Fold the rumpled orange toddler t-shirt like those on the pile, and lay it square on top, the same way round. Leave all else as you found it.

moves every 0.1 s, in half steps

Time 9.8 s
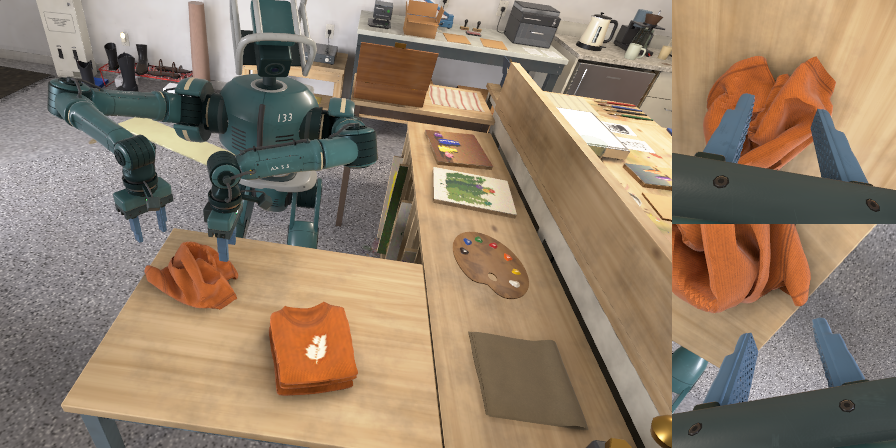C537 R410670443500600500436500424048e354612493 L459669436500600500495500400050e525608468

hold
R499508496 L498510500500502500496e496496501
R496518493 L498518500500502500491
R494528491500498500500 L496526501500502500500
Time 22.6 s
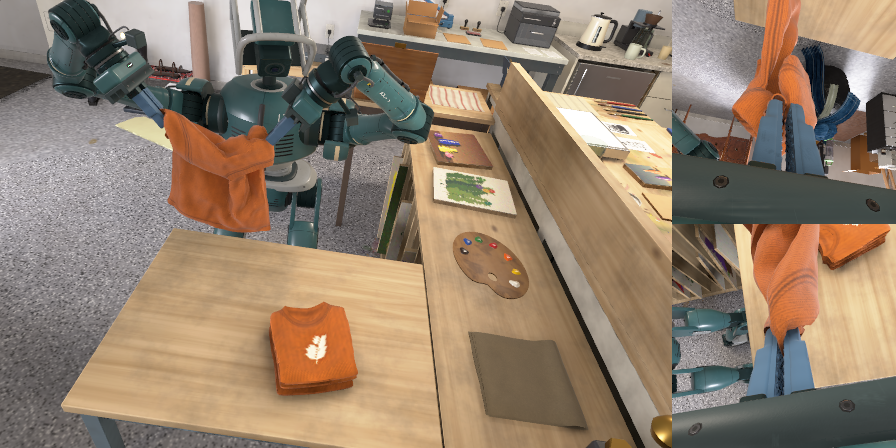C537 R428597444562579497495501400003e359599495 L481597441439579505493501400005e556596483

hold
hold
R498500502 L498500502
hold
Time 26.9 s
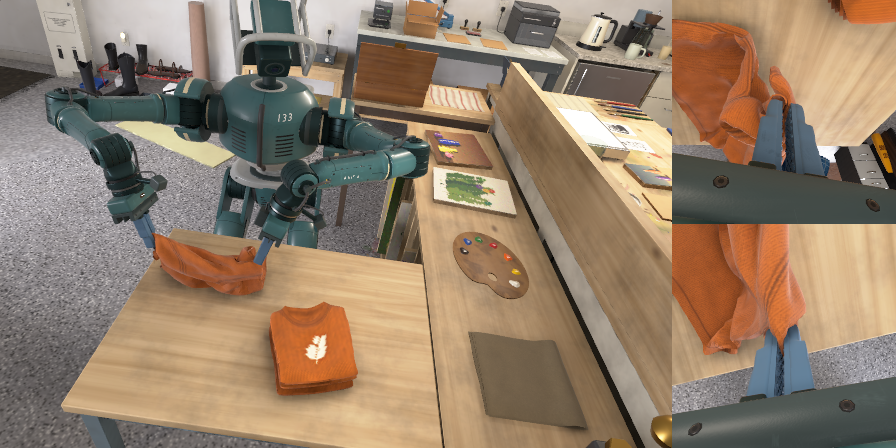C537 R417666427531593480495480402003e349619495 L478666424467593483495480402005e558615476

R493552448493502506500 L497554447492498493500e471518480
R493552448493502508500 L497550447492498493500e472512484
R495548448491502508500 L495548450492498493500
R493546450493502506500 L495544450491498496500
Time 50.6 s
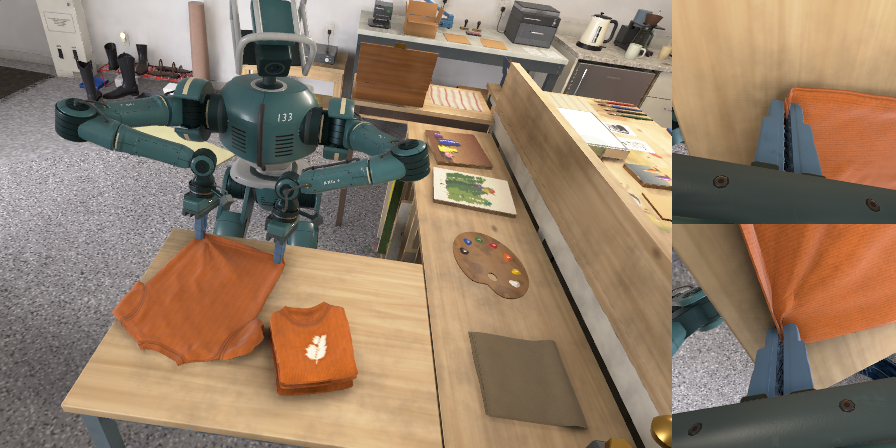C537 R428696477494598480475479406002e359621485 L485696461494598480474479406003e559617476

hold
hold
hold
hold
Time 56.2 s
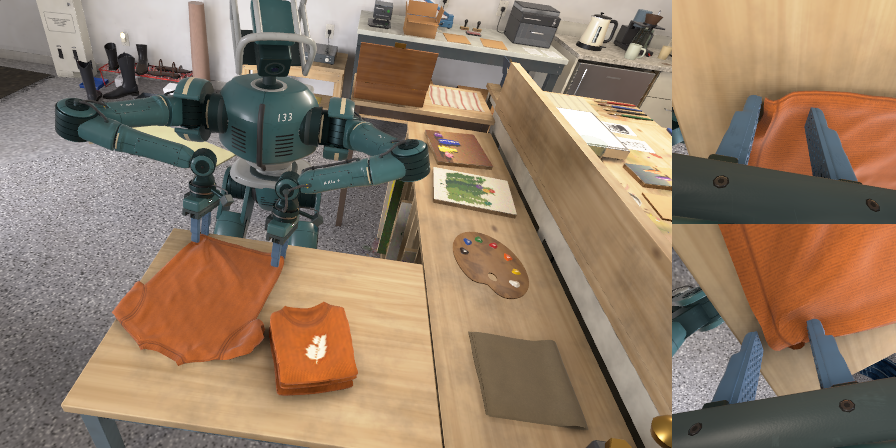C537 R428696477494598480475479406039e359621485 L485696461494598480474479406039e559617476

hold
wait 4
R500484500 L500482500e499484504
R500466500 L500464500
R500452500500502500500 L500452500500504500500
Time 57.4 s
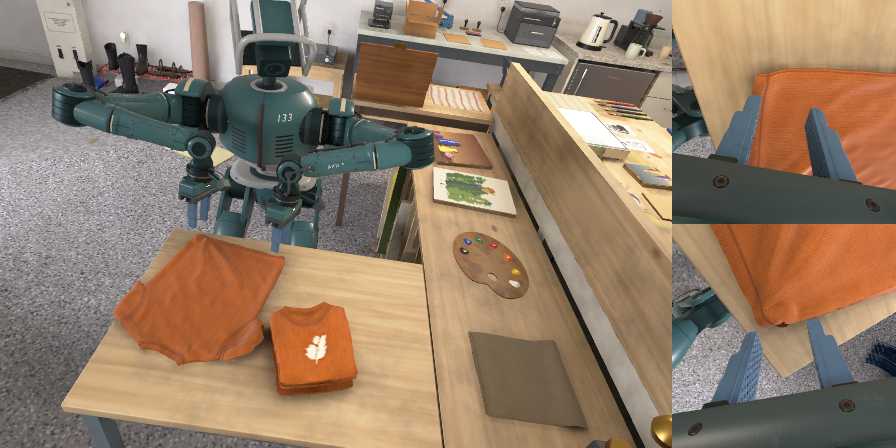C537 R428684476494598481467480408039e358613488 L485684461494598483466482408039e561610479

R498452474505530497500 L500458500509530494500
R497458468504528499500 L500464500509528494500e499484504
R496464464504526499500 L500472498507526496500e497486503
R499472465503522497500 L500480498507522496500
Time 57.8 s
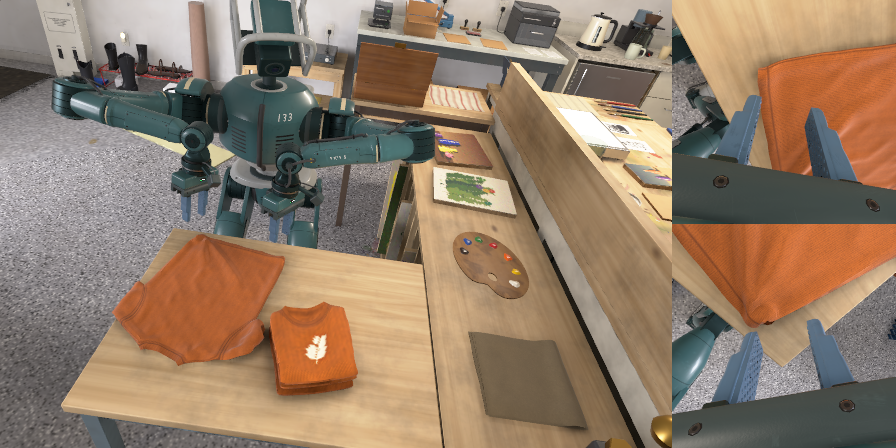C537 R428673469492599487446484418039e359609489 L485675461495599491445490417039e560607480

R498480470503518497500 L500486498505518497500
R498490482502510500500 L500492500503510497500
L500498500
hold
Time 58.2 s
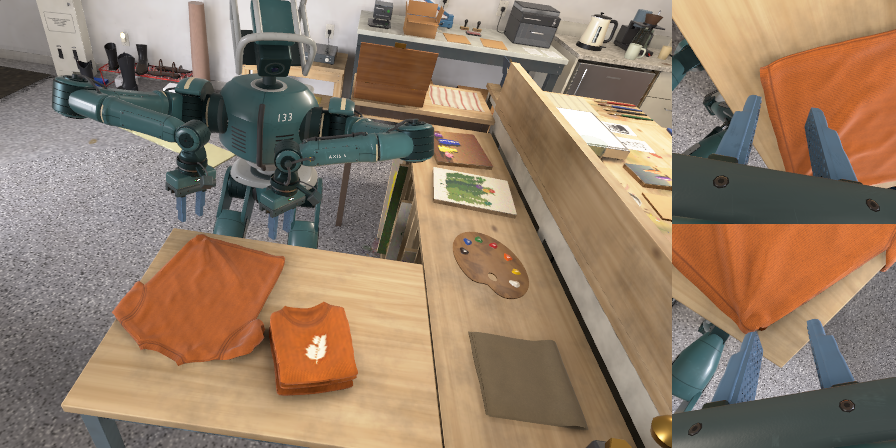C537 R427670465492599489439486422039e359609489 L485673461496600495438493422039e560607480

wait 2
B500499501
B505496511
B515491528
B524486545
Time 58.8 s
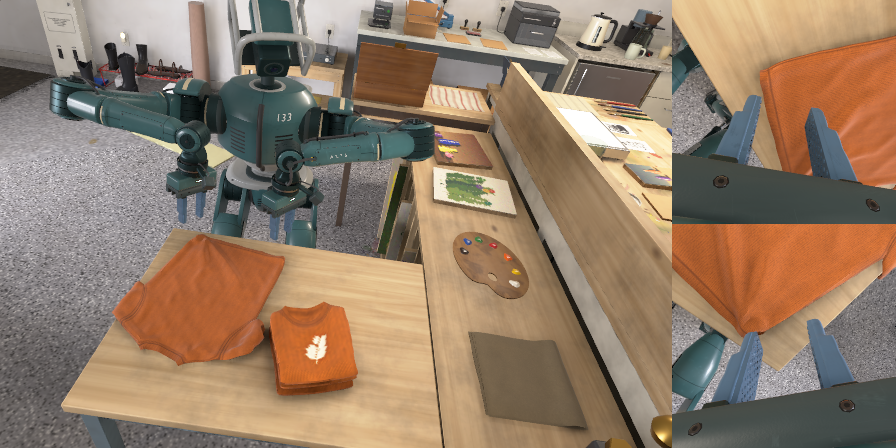C537 R429670462492599488442486420039e360609483 L487673460496600494441493419039e560607481

B529483552
B526484548
B518489534
B508496515
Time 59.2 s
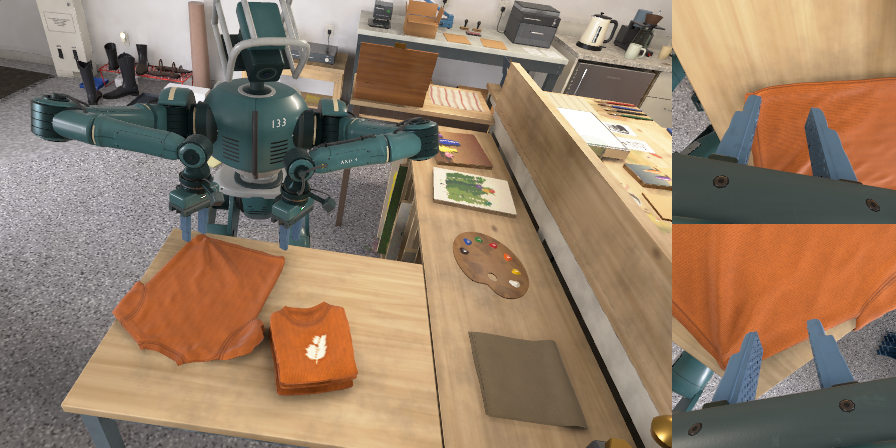C537 R435671447494599488453487413039e364609459 L493673453497600494452493412039e563607484

hold
hold
hold
hold
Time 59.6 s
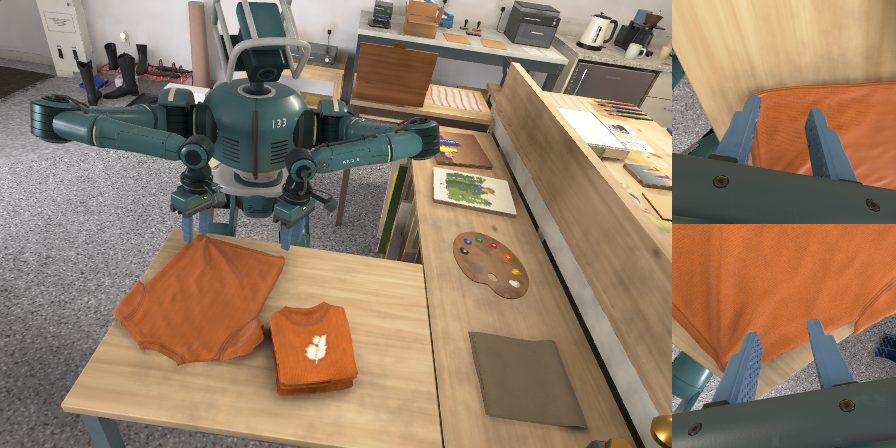C537 R436670447494599488453486413039e364609459 L494673453497600494453493412039e564607484

hold
R508502490498508498500 L498502502500508500500
R518502480497516497500 L497502503500516500500
R525504472497520497500 L497504503500522500500
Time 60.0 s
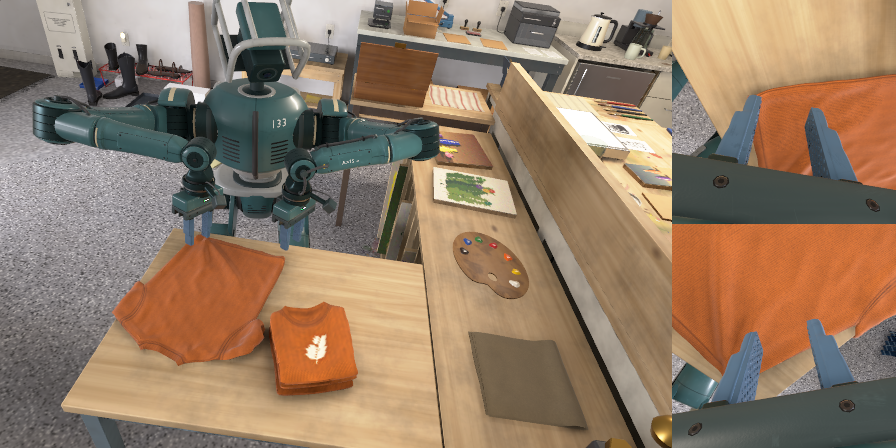C537 R438671444494599487447486417039e366609458 L493673453496600494446493416039e564607484

R526504470495522497500 L495504505500524500500
R529504465493526495500 L495506507500526500500
R533504462493530495500 L495506505500530500500
R534506460493532495500 L493506506500532500500
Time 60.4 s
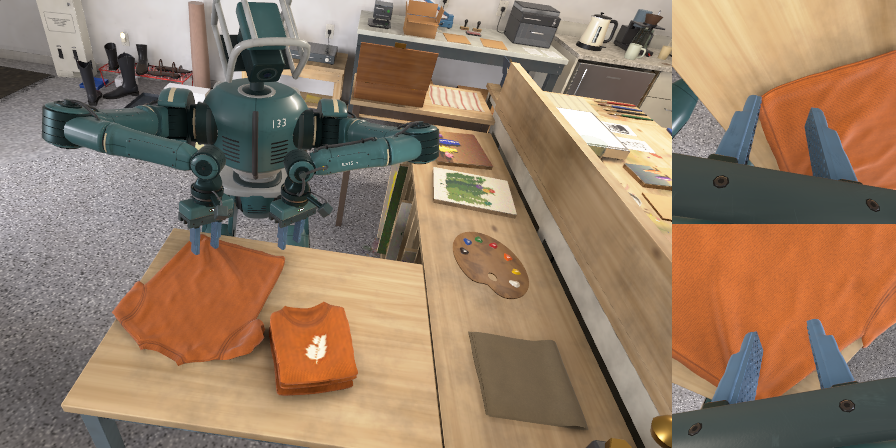C537 R444672437494599484431484430039e373609455 L492674454495600495430493429039e564609483

R536506458493532495500 L493504506500534500500
R537506455492534493500 L493506508500534498500e497500497
R539506453492534493503 L493506508500536498500e497500497
R539504453492536493500 L493506508500538500500e497504497
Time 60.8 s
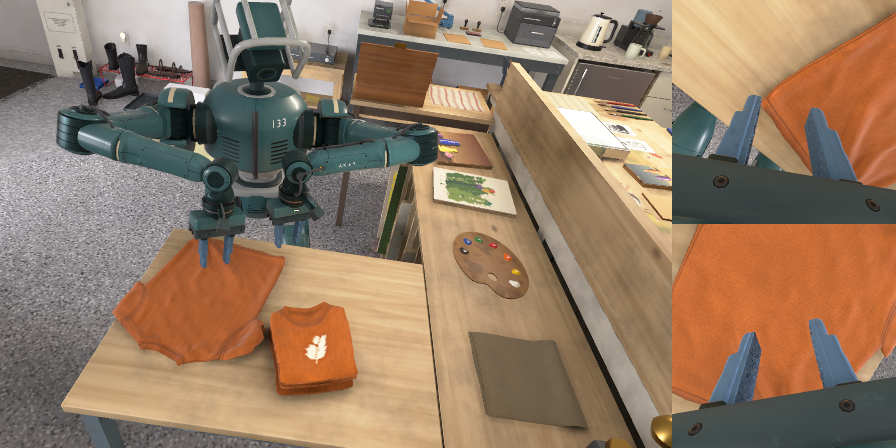C537 R452673427493598480415484450042e381609451 L491675456495600496414494449039e563610482

R539504453492536493500 L493508508502538500500
R541506452492536493500 L493508508502536500500
R541508452492536493500 L493506508500536500500
R541506452490536494500 L493506508500538500500
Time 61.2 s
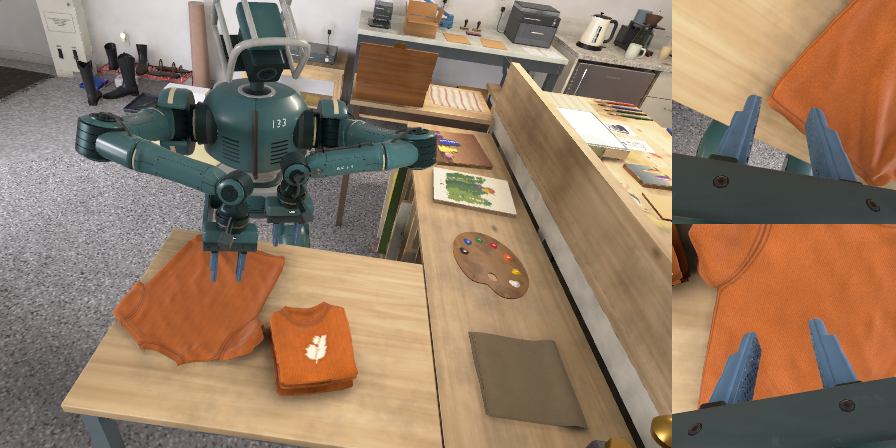C537 R460674418492597478405486472042e392610449 L489677457494600498405494471039e563612481

R539504453490536494500 L493506508500538500500
R537506455492534493500 L493506506500536500500
R536506458492532493500 L493506506500534498500
R534506460493532495500 L493506508500532498500e495500495
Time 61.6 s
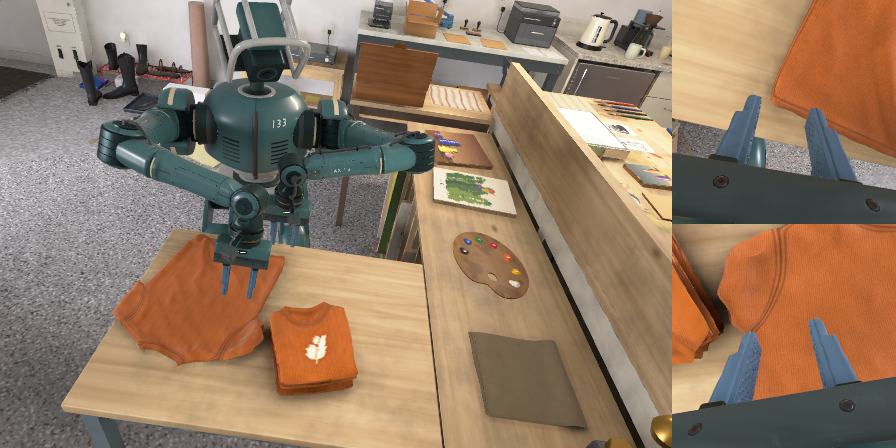C537 R469675407490596474401490500042e403613448 L488678459495600500400495500039e562614480

R532504460493530495500 L493506508500530500500e495498497
R529504465493526495500 L495504505500528500500
R528504467493524495500 L497504505500526500500
R524504470495522495500 L497504505500522500500
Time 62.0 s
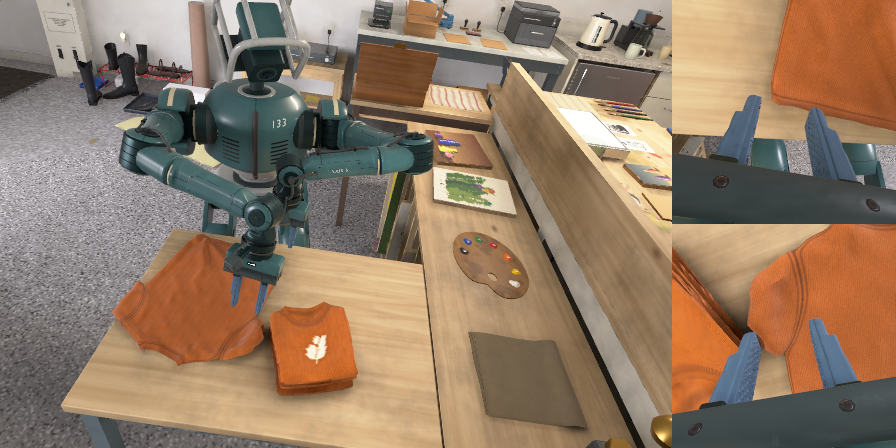C537 R475676400488595472402493520042e413615448 L487679460495600501402495520039e561614479

R519504475497518497500 L497504505500518500500
R512502487498510498500 L497502503500510500500
L498500500500504500500
hold
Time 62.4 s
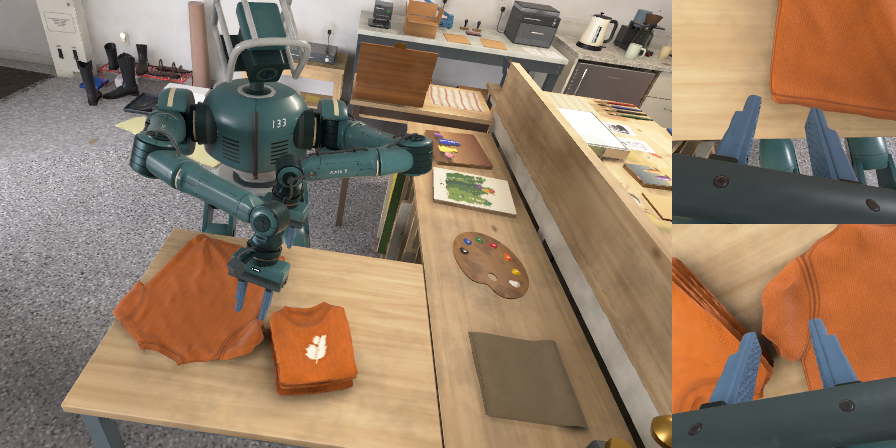C537 R477677398487595472404494527042e418617449 L486680460495600501404495527039e561615479

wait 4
L502500500
hold
hold
hold
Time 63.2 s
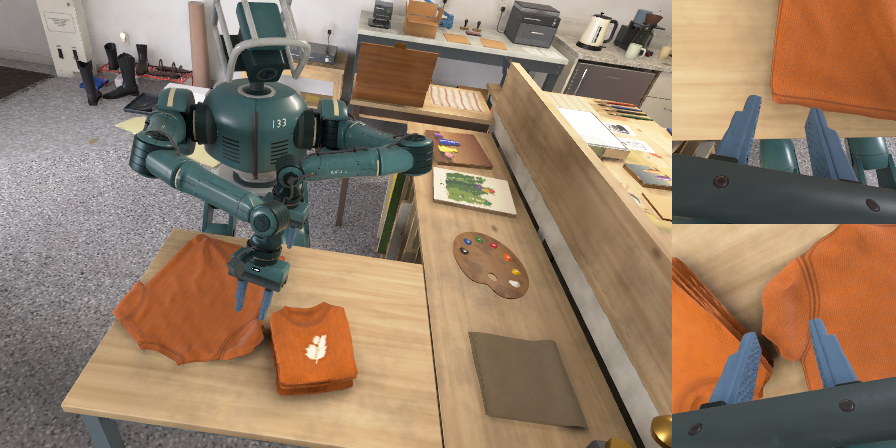C537 R477677398487595472404495526042e418617449 L487679460495600501404495527039e561615479

R500504490502500500500 L500510500
R500510482504502499500 L502518502
R501518477508502498500 L505526503502500502500
R501520475508500500500 L505528503
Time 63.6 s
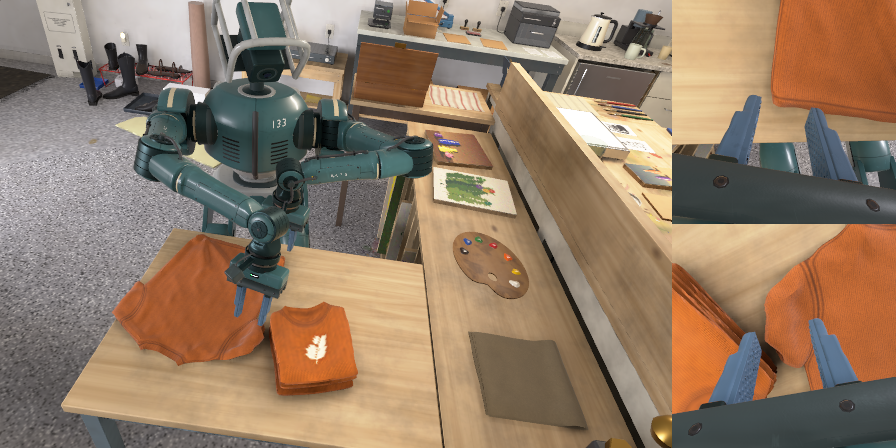C537 R477679395487596475404494527042e421619449 L487683461495600502404494527039e561617478

R500522473508500500500 L505532505
R501526475510502500497 L503532503500500502497
R500528480510502500500 L503530503
R501530485508500498500 L503530503e500510498
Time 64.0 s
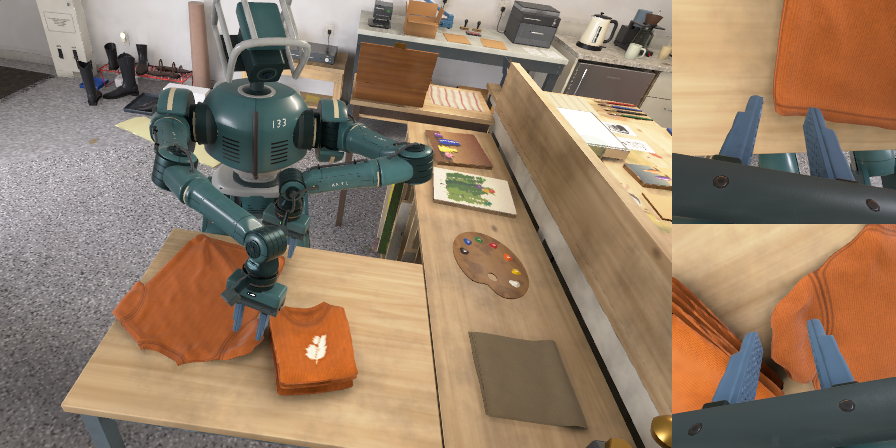C537 R477684390487597482404492527039e429626450 L488689461494600502404493527036e562621478

R500530492506500499500 L500528502
R499530496504500499500 L500526500
R502532500 L500524500
R500534500 L500520500
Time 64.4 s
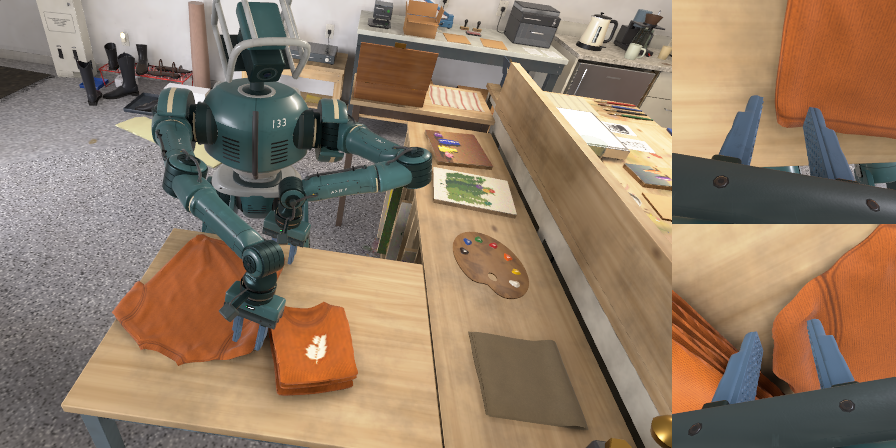C537 R477690389487598485404492527039e432631451 L488695462494600502404493527036e562623478

R500534500500500500500 L500518500
R500530498 L500516500
R502526500 L500512500
R500522500 L500508500
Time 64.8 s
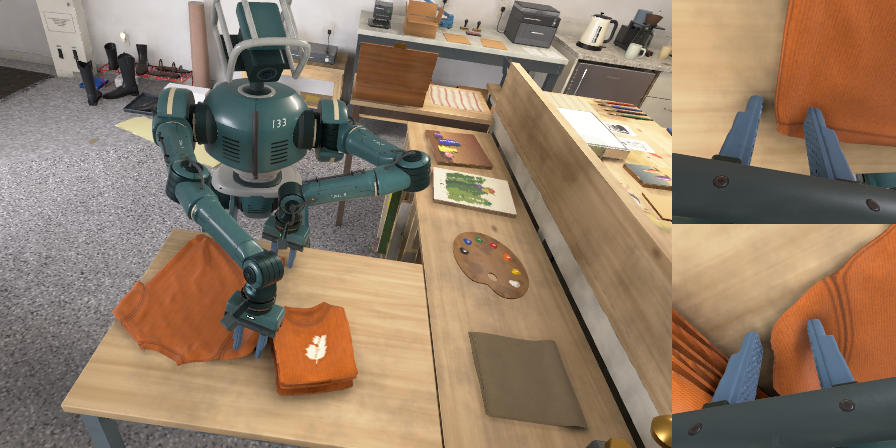C537 R477697389487598485404492527039e433634452 L488698462494600502404493527036e562625477

R498514500
L500504500
hold
hold
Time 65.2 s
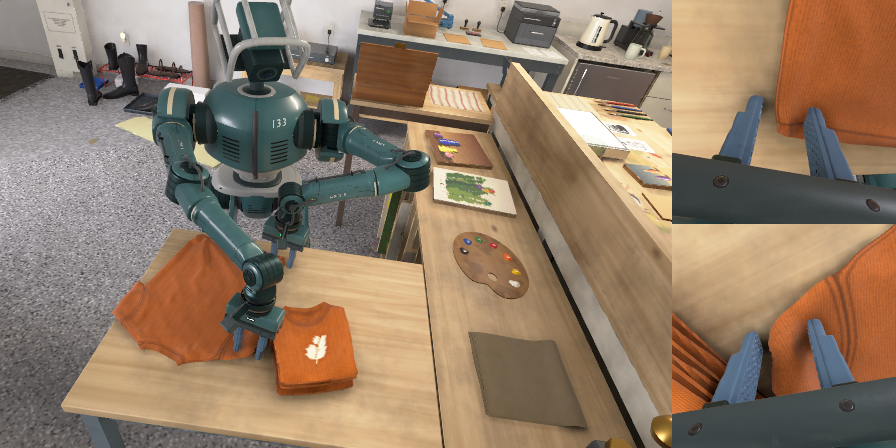C537 R477698389488598485404492527039e433635452 L488698462494600502404494527036e562625477

R498504500500502502495 L498504500500500502495
R494504501500502502489 L496504501500500502490
R492504502 L494504501
R490504500502500500493 L492504502500500500484
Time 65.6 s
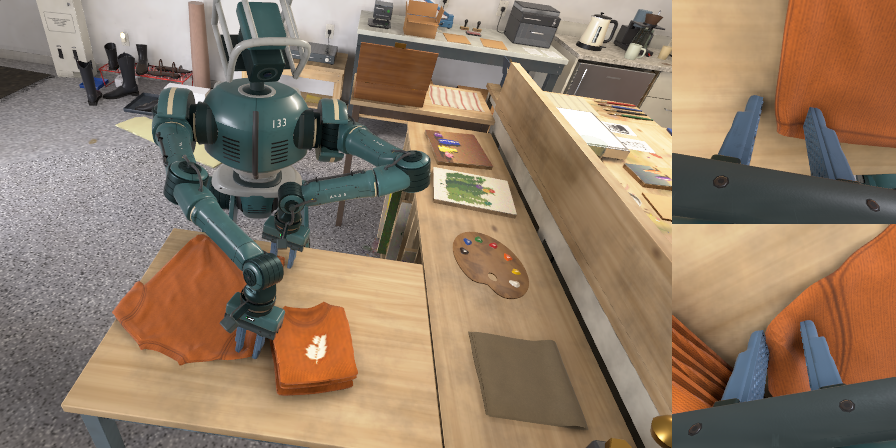C537 R476698389487598485404492527024e432635451 L488698462494600502404494526036e561625477

R490504500 L490504502
R490502500500500502494 L491504504500500502479
R492502502 L493504504
R494502501500500500495 L496504501500500502491
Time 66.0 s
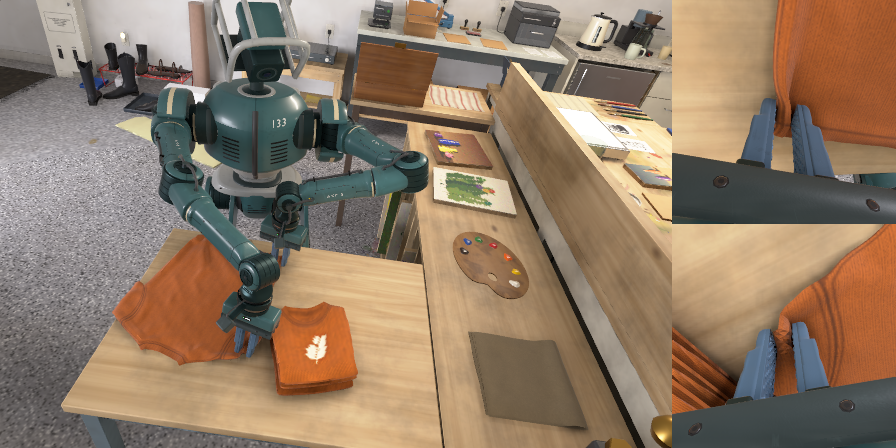C537 R475698389487598485404491527012e430634450 L486698462493600502404493527011e560625476

R494502501 L496504501
R494502501500500500496 L496504501502500500497
R496502501 L494504501
R496504501500500500495 L494504501
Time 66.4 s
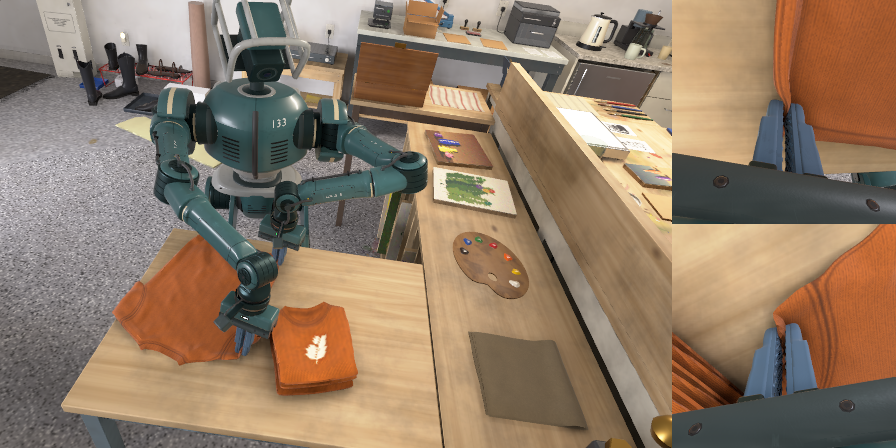C537 R474698389487598485404491527004e428634449 L485698462493600503404493527004e560625476

R494504501 L495504503
R494504501 L495504503
hold
hold
hold
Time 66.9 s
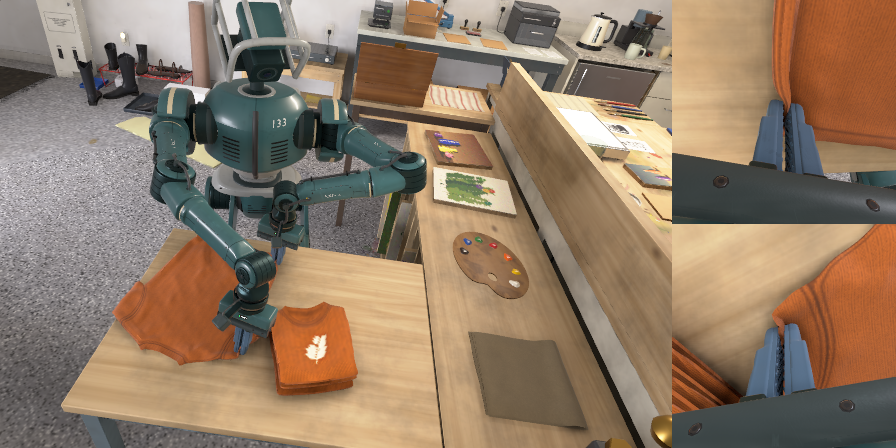C537 R473698390487598485404492527004e426633449 L484698463493600502404493526004e559625475

R498494500 L498500500500500498500
R498484500500500498500 L498494500
R496476501 L498490500500502498500
R494472501500498498500 L498486502497500497495
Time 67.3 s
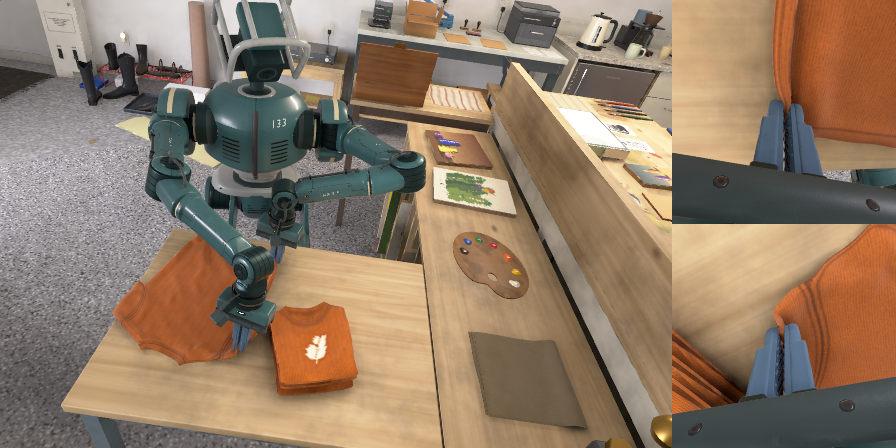C537 R472696390488598485404492527004e424631448 L484697463494600502404494527004e558624475

R494472501499498496500 L497484503497500497500
R490472502 L494484501499500496500
R487472505499500496500 L492484502499500496500
R485470505499500494500 L492486502499500494500
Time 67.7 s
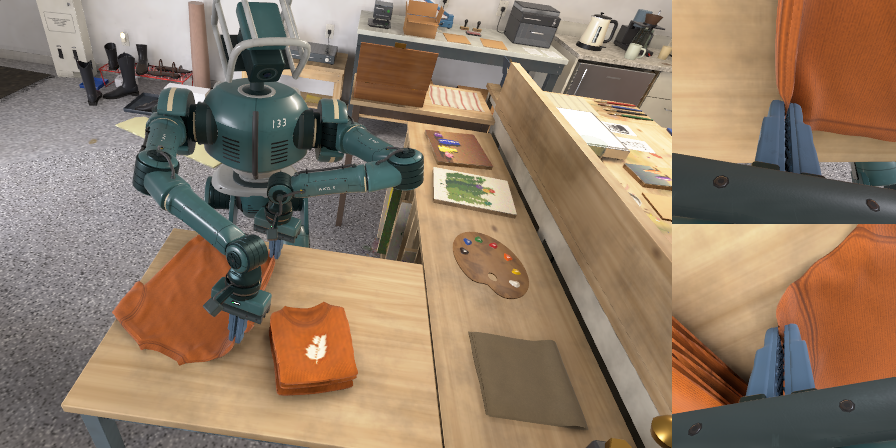C537 R470689391491598484404495526004e418627447 L483693463497600501404497527002e556622474

R479472507498500492500 L491486504496500493500
R473474506498500492500 L489486504498500492500e473478489
R469478509498500492500 L485488505498500492500
R469480509498500490500 L484490503498500490500
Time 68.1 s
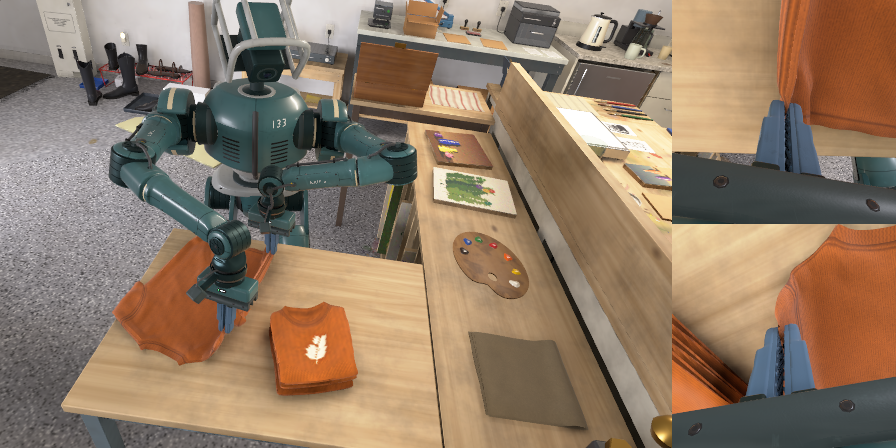C537 R464684392497598483404502527004e407623446 L480691464503600499404503527002e551618471

R465484510498500490500e439482501 L484492503496500491500
R463488510498500490500e439486503 L483494506496500491500
R461492510497500488500e436490506 L483496506498500490500
R461498510497500488500 L481498506497500488500
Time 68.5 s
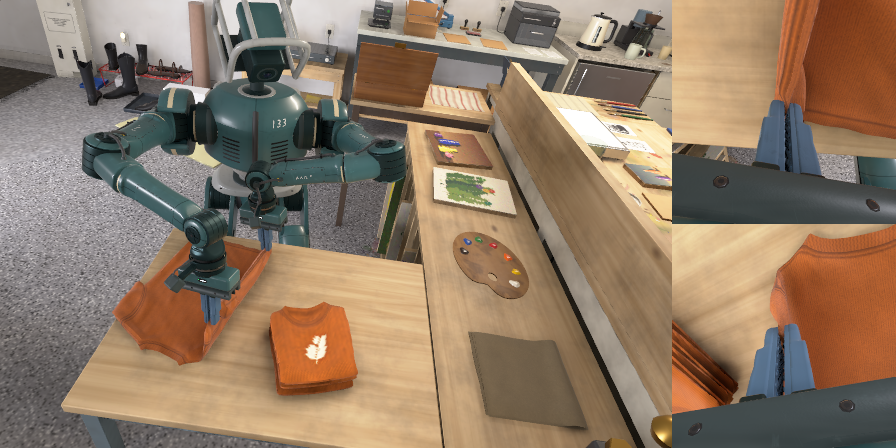C537 R456681394505598481404510527004e394620446 L476689465510599497404511527002e544615468

R461504510497500488500 L481500506497500488500
R463506510497500488500 L483504506496500489500
R465508510497500486500 L484506503495500487500
R467512509497500486500 L484506503495500487500
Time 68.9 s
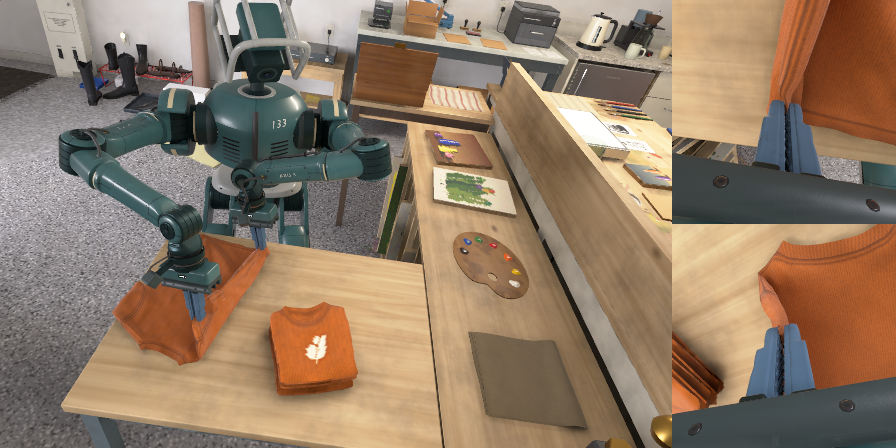C537 R449683396513597478405519526003e381621449 L472690466519598494406520527002e534614466

R467518509497500486500 L485508505497500486500
R471522508497500486500 L487510505497500488500
R475524505497500486500 L488512503497500488500
R478524505495500487500 L490512502495500487500
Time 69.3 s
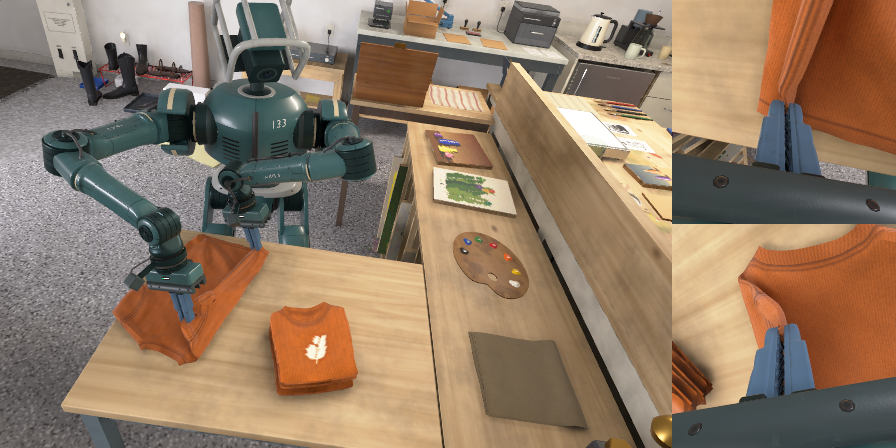C537 R443687398523594476408529526003e370624452 L470692467528596492408529526002e525614464

R485526505495500487500 L492514502495500487500
R489526504497500488500 L494512501496500489500
R490524502497500488500 L496512501497500488500
R492524502496500489500 L496512501497500488500
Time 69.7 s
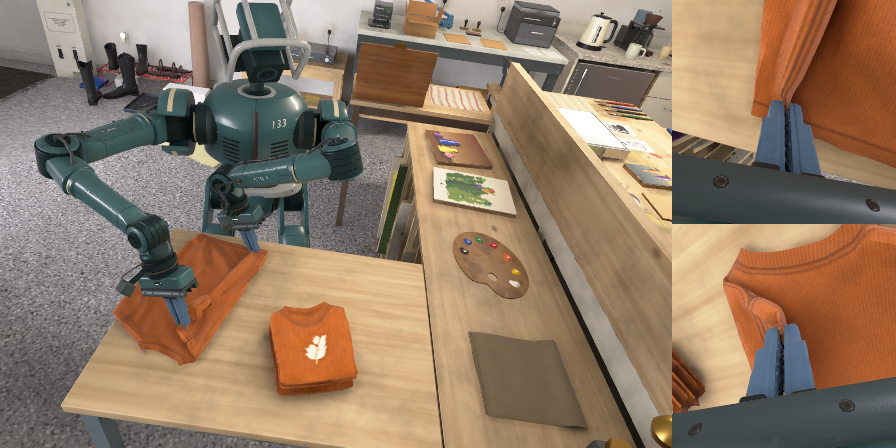C537 R441692399530592474410536525003e363629455 L469694467535593490411537525002e517615463

R494522501496500489500 L498512500498500490500
R498520500498500490500 L500510502496500493500
R500512498 L500506500
hold
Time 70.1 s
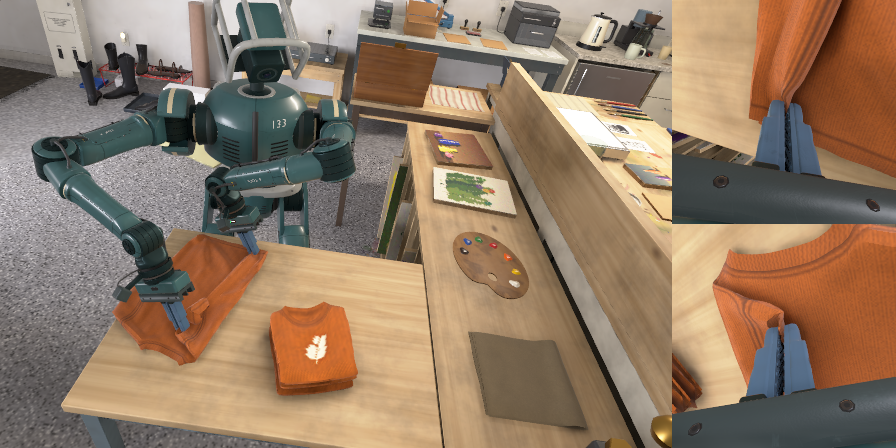C537 R440696399536589472413542524003e360632456 L468696467541591488413542524002e513616463

R500500500 L500502500
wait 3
R498502500 L498502500
R498506500 L496504501
R498508500 L498506502
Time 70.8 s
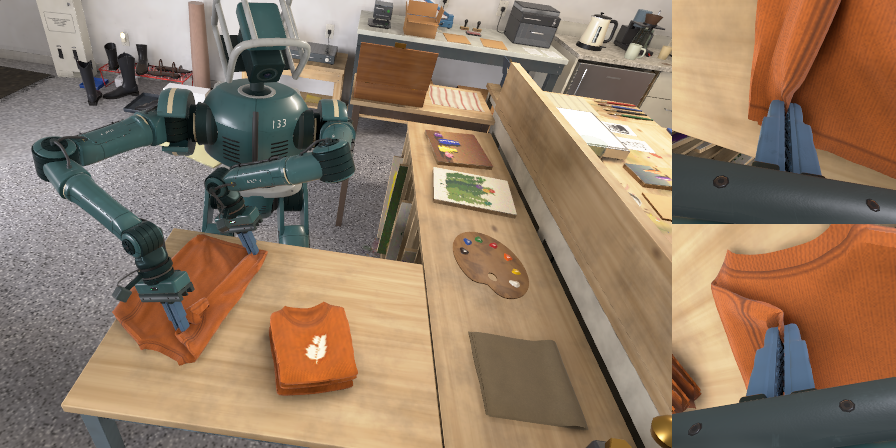C537 R440697399535589472413542524003e360632457 L468697467541591488413542524002e513616463

R500508500 L502506502
R506506499 L506506501
R512504499 L513506501
R514502499 L516506501
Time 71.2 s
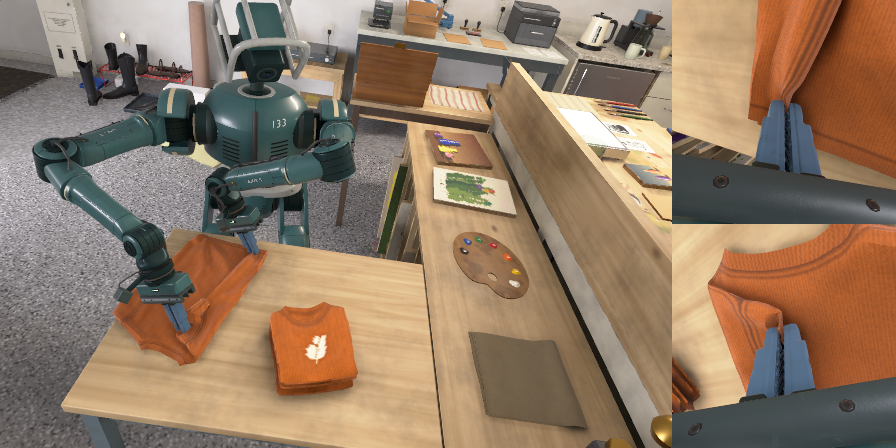C537 R441697399535589472413542524003e361632456 L469697467540591488413542524002e514616463

R514502499 L518506498
R514502499 L516506499
R514504499 L516506499
R512504499 L514506499
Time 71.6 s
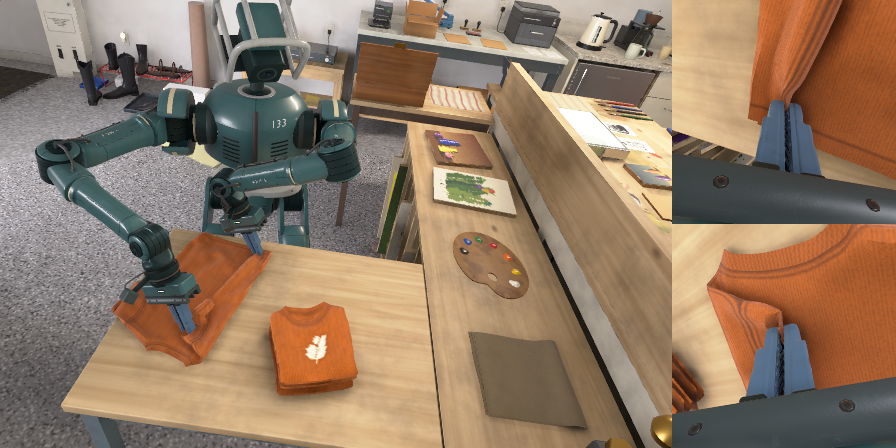C537 R443697399535589472413542524003e363633455 L471697467540591488413542524002e516616463

R510502500 L514506497
hold
hold
hold
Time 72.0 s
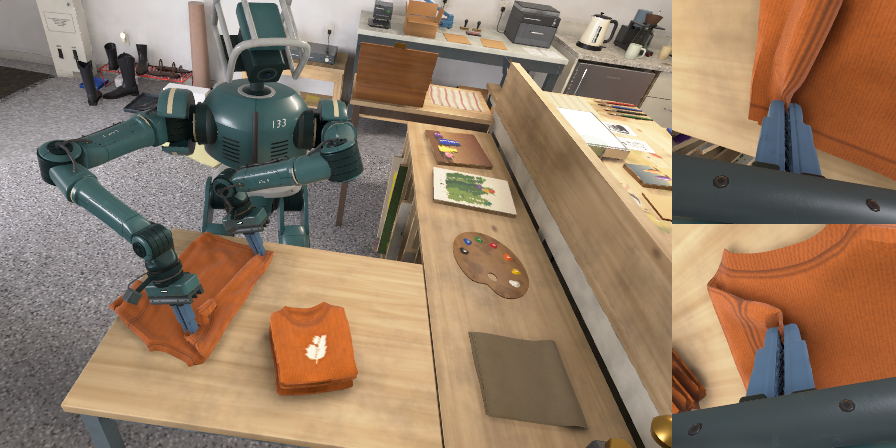C537 R445697399535589472413542524003e364633454 L473697467540591488413542524002e517615463

R506502499 L508506498
R512504499 L514506499e504496501
R516504499 L518506498
R516502499 L520506498
